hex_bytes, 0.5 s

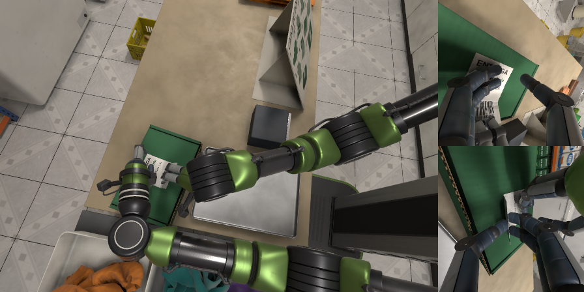R -96 611 136, -67 69 29, -66 -72 21, 0, tips 0 -11 144, 12 3 145, -12 2 145. L -168 612 174, -10 79 61, -7 -62 78, 28, tips 0 23 146, 12 -22 147, -12 -22 147. Base. Camera 727, 5 94 34, 100 -5 0

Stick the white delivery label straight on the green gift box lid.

7FD8067F88028127EBFFF800800800800800800800800800800800800800800800C7A800800800800800800800800800800800800
